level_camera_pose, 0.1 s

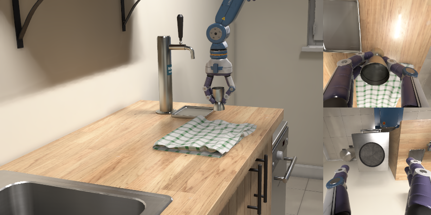R 374 6 1960, 0 100 0, -41 0 -91, 126, tips 0 -75 146, 12 74 147, -12 74 147. L 191 350 1553, 1 100 3, 91 0 -41, 19, tips 0 18 145, 12 -17 146, -12 -19 146. Camera 1340, -1 23 97, 100 4 0
R594502740500600500459500409126t500500500i500500500m500500500 L548588638501600503591500459019t500500500i500500500m500500500

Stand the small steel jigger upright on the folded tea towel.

L544588626501600502591500459004t500494498i500505498m500506498
